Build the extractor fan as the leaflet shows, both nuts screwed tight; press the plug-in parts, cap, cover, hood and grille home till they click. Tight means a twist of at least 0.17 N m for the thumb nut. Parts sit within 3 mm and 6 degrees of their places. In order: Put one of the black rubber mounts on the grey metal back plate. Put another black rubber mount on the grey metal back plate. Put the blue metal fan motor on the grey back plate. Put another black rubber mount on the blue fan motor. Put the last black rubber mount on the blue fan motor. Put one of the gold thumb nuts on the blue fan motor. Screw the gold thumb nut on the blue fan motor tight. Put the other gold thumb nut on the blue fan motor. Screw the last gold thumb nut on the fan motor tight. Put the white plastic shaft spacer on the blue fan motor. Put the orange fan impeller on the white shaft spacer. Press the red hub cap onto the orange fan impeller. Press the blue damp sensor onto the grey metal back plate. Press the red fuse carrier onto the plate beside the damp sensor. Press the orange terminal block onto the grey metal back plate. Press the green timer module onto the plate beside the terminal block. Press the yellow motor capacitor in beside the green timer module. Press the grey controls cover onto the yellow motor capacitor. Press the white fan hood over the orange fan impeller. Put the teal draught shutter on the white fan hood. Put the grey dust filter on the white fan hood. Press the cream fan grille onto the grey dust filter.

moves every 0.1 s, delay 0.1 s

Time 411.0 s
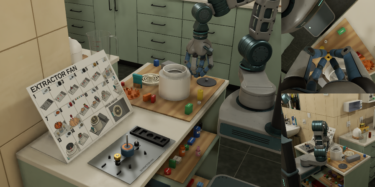C528 R559656589501600501411500546019t500482656i519500657m500520657r481500657e628568600

R472502462499489501500
R469504463499489501500
R469505463500489500500
R469506463500489500500
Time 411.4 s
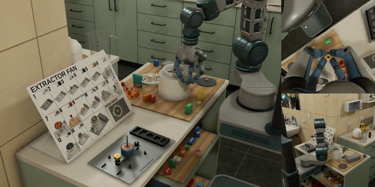C528 R546656573501600500405501530018t500482656i519500657m500520657r481500657e612568598

R469506463499490501500
R470505464499490501500
R470506463500489501500
R469506462500489501500t500509496m500482490
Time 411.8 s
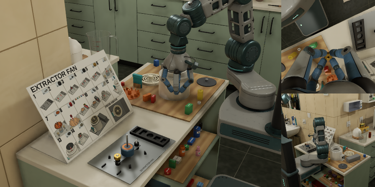C528 R533659557501600500401501515018t500482656i519500657m500520657r481500657e594569591

R469506462500489500500
R470506463499490500500
R470507464499490501500
R470507464500489501500e469515474
